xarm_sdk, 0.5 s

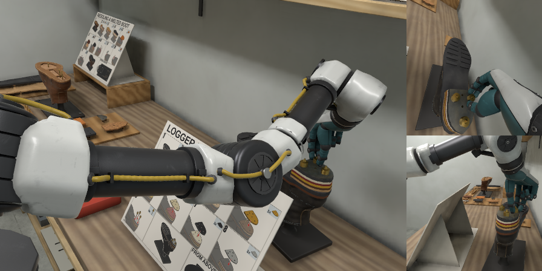R 523 -626 238, 0 0 -100, 99 15 0, 13, tips 15 32 125, 24 60 125, 7 60 126, -10 40 66, -21 39 60. Base. Camera -270 -427 658, 89 9 -44, 12 -99 4
arm.set_servo_cartesian([522.5, -625.6, 237.6, 179.9, 0.0, 98.9])
arm.set_gripper_position(117)
arm.move_thumb(14.6, 31.5, 124.7)
arm.move_index(23.9, 59.9, 125.4)
arm.move_middle(6.6, 59.7, 125.7)
arm.move_ring(-10.1, 40.3, 66.1)
arm.move_little(-21.5, 39.0, 59.7)
base.move(0.0, 0.0, 0.0)

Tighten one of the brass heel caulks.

arm.set_servo_cartesian([522.2, -624.7, 237.9, 180.2, -0.1, 71.9])
arm.set_gripper_position(0)
arm.move_thumb(16.6, 45.9, 120.4)
arm.move_index(22.9, 56.0, 123.5)
arm.move_middle(5.6, 55.0, 122.6)
arm.move_ring(-10.0, 40.2, 61.3)
arm.move_little(-20.5, 40.0, 55.1)
base.move(0.0, -0.1, 0.0)
